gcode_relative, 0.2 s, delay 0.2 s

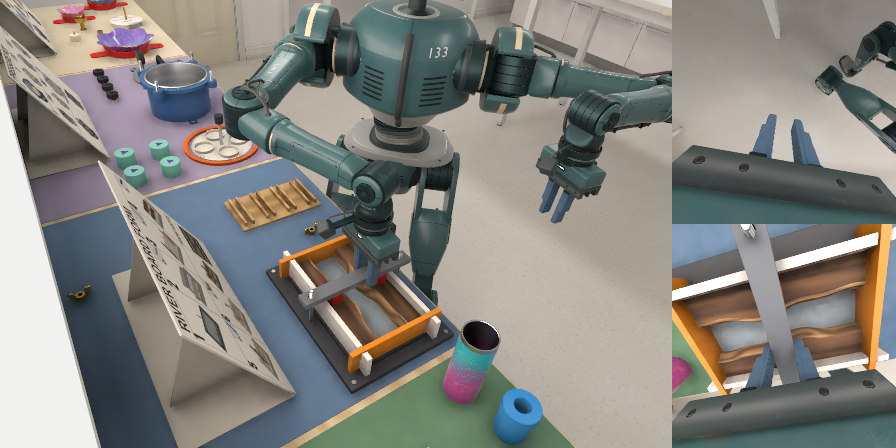R 491 2 76, 0 0 -100, -71 -71 0, 27. L 322 329 170, 0 0 -100, -82 -58 0, 22. Base. Camera 1130 55 733, -75 -14 -65, -22 97 5

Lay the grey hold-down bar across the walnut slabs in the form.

T1 G91 G1 X-0.4 Y-0.2 Z2.1 A0.0 B0.0 C0.0 S0.6
